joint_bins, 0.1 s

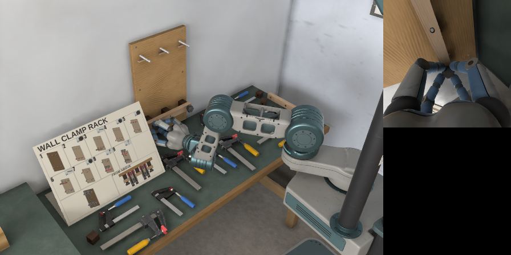R joints -38 -3 81 95 72 -62 -44, 730 319 122, 97 24 -8, -25 86 -44, 26, tips 0 -19 156, 21 0 157, 0 26 158, -21 0 157. Torso joints 555. Base. Camera -412 940 1119, 65 -45 -61, -57 -82 0

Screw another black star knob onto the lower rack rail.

133 121 128 128 131 129 94 14 128 128 128 128 128 128 128 128 128 128 128 128 128 128 128 128
